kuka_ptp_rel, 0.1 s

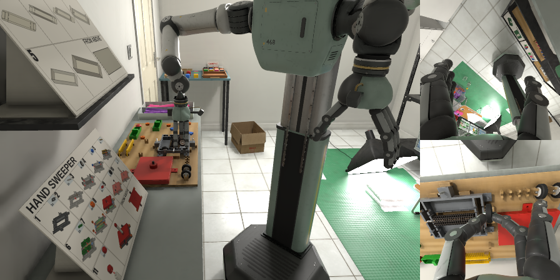R joints 72 76 -109 126 -62 -24 88, 313 -353 915, 0 0 -100, 70 72 0, 7, tips 0 -14 145, 23 85 142, 0 10 146, -23 87 141. L joints -30 133 20 119 -57 23 -125, 454 359 1159, 0 0 -100, 0 -100 0, 126, tips 0 76 145, 23 -74 147, 0 -74 147, -23 -74 147. Torso joints 882. Base. Camera 1032 502 1400, -66 -63 -41, -69 72 0

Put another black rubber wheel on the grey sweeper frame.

R: PTP_REL {A1 -0.57, A2 1.32, A3 -0.17, A4 -0.34, A5 1.04, A6 0.05, A7 -1.93}
R: GRIP(0.0)
L: PTP_REL {A1 -0.09, A2 0.07, A3 0.04, A4 -0.08, A5 0.03, A6 0.04, A7 0.01}
